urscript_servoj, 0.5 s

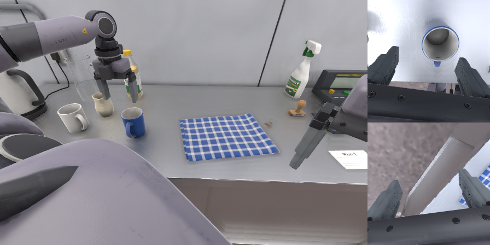R joints 116 9 -83 94 -63 99 -92, 341 5 242, 0 0 -100, 0 100 0, 94. L joints 47 109 -39 102 -76 97 37, 284 559 164, 0 0 -100, 60 -80 0, 94. Torso joints 385. Head 47 38. Camera 117 63 422, 54 58 -61, 73 -68 0
servoj([2.0261, 0.1542, -1.4457, 1.6328, -1.1043, 1.7233, -1.5982]) # right
rq_move(0) # right
servoj([0.8186, 1.8979, -0.6755, 1.7720, -1.3181, 1.6917, 0.6394]) # left
rq_move(0) # left
set_torso([0.385])
set_head([0.8216, 0.6601])

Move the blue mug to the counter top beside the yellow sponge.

servoj([2.0255, 0.1552, -1.4458, 1.6343, -1.1045, 1.7225, -1.5978]) # right
servoj([0.7725, 1.8205, -0.6771, 1.7979, -1.3695, 1.6380, 0.8116]) # left
